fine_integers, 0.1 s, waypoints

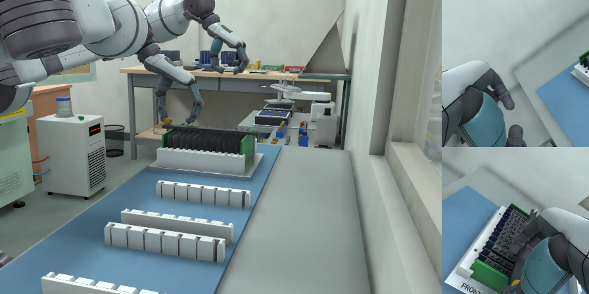R 678 121 133, 0 -2 -100, 99 -17 0, 57, tips 21 17 153, 34 94 154, 9 94 154. L 797 391 224, 0 0 -100, -97 26 0, 16, tips 24 -33 134, 26 -84 135, 9 -54 93. Base. Camera 885 -949 351, -8 96 -27, 100 9 2
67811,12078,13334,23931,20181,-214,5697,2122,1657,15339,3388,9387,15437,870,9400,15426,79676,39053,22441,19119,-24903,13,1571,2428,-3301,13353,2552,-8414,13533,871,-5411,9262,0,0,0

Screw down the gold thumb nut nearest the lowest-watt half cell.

69890,11255,13334,24081,20284,-34,5063,2166,2329,15338,3373,9428,15438,867,9419,15432,79727,39018,22428,19183,-24860,12,1551,2433,-3293,13354,2546,-8326,13523,872,-5412,9274,56,0,1
